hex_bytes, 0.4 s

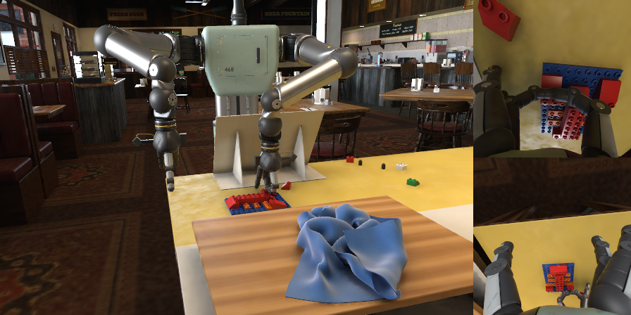R -210 327 998, 0 100 0, -21 0 98, 126, tips 0 -76 145, 23 102 129, 0 73 147, -23 102 129. L 99 432 1121, -2 100 -2, 23 -1 -97, 0, tips 0 9 125, 23 -84 143, 0 -4 126, -23 -84 143. Base. Camera 450, -1 26 97, 100 3 0

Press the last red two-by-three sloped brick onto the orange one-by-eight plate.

7FE7FC8028008008000008008008008008008008008008008008008007FD804778800800800FFF80080080080083F811800800800800800800800800800
